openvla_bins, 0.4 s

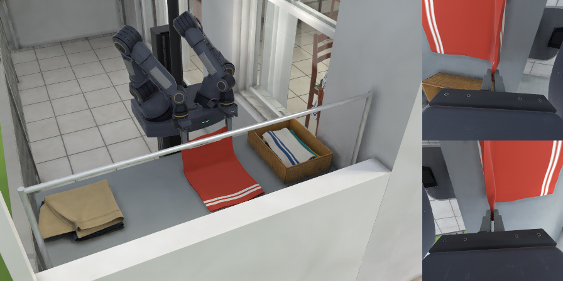R -121 0 1964, 8 88 46, 43 39 -82, 6. L 83 -60 2042, 8 88 46, -42 -39 82, 5. Base. Camera 2143, 0 -80 -60

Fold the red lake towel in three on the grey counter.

129 130 128 135 126 131 16 129 130 129 136 126 131 9 128 128 128
